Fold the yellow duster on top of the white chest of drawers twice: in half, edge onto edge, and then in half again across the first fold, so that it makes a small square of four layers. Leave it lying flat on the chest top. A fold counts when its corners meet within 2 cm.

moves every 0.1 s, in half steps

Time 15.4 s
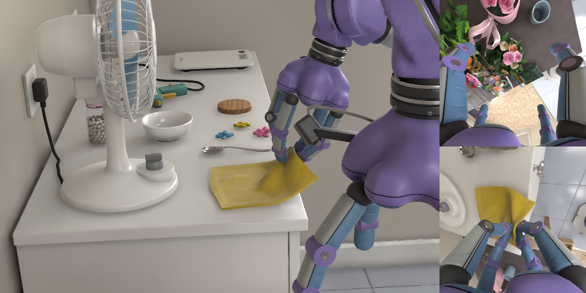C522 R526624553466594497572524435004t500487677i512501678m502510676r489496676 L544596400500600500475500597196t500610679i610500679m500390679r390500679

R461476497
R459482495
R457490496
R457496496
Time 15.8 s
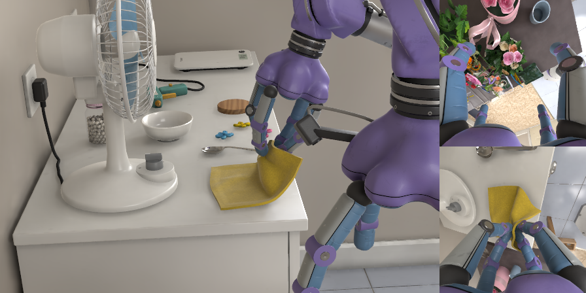C522 R517621553466594497572524435004t500487677i512501678m502510676r489496676 L544596400500600500475500597196t500610679i610500679m500390679r390500679

R463502497
R471504498
R484502498
hold
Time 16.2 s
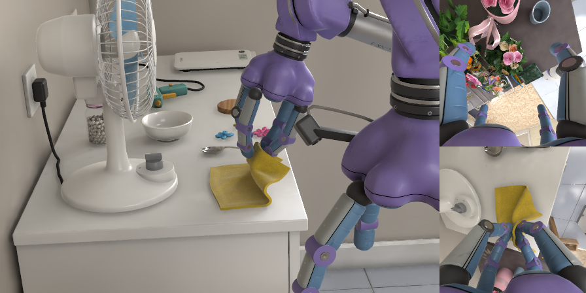C522 R512621552466594497572524435004t500487677i512501678m502510676r489496676 L544596400500600500475500597196t500610679i610500679m500390679r390500679

hold
hold
hold
hold
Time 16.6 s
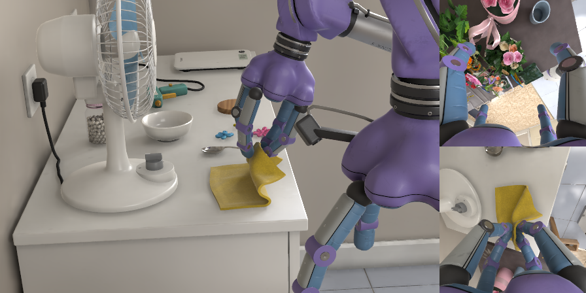C522 R512621552466594497572524435004t500487677i512501678m502510676r489496676 L544596400500600500475500597196t500610679i610500679m500390679r390500679

hold
hold
hold
hold
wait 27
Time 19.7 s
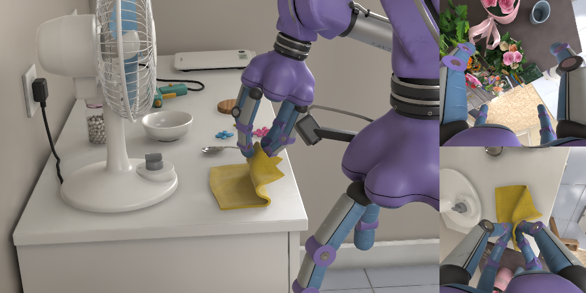C522 R512621552466594497572524435004t500487677i512501678m502510676r489496676 L544596400500600500475500597196t500610679i610500679m500390679r390500679

hold
hold
hold
hold
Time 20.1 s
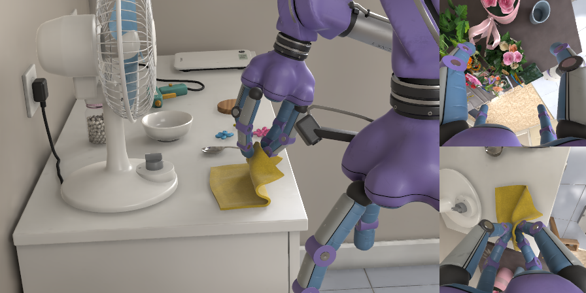C522 R512621552466594497572524435004t500487677i512501678m502510676r489496676 L544596400500600500475500597196t500610679i610500679m500390679r390500679

hold
hold
hold
hold
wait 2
